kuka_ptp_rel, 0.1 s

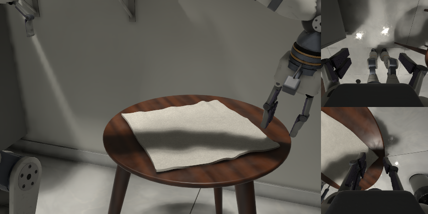R joints 101 58 -36 35 72 -72 -80, 243 -673 532, 15 19 -97, -23 -95 -22, 46. L joints 131 24 65 123 88 68 -83, 329 66 653, 0 0 -100, 0 -100 0, 120. Torso joints 318. Camera -475 -666 874, 86 31 -41, 33 -94 -2

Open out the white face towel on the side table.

R: PTP_REL {A1 0.12, A2 -2.06, A3 -2.73, A4 1.86, A5 1.79, A6 0.56, A7 -5.77}
R: GRIP(47.7)
L: PTP_REL {A1 -0.37, A2 -0.09, A3 -0.23, A4 -0.17, A5 -0.27, A6 -0.19, A7 -0.01}
SET_torso({t1 1.9})
